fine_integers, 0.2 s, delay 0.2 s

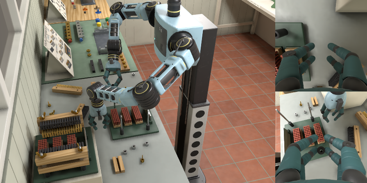R 371 -23 188, 19 67 -72, 96 -28 -1, 13, tips 19 -14 131, 19 14 131, -19 15 131, -19 -15 131. L 477 142 66, 0 0 -100, 100 -3 0, 29, tips 19 23 131, 19 -23 131, -19 -23 131, -19 22 131. Base. Camera 564 1303 1115, -20 -78 -59, -97 25 -1
37121,-2256,18819,-20431,-15306,-8209,1257,1852,-1447,13083,1857,1430,13070,-1857,1531,13132,-1857,-1536,13144,47738,14171,6619,22496,21913,-26,2908,1859,2266,13064,1857,-2262,13081,-1857,-2269,13108,-1857,2249,13118,0,0,0

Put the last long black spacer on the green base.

37072,-2347,18185,-20439,-15301,-8225,1300,1852,-1466,13089,1857,1452,13070,-1857,733,12927,-1857,-735,12843,47695,14127,6646,22504,21916,-11,2914,1860,2271,13061,1857,-2270,13076,-1857,-2277,13103,-1857,2256,13124,2,-2,0
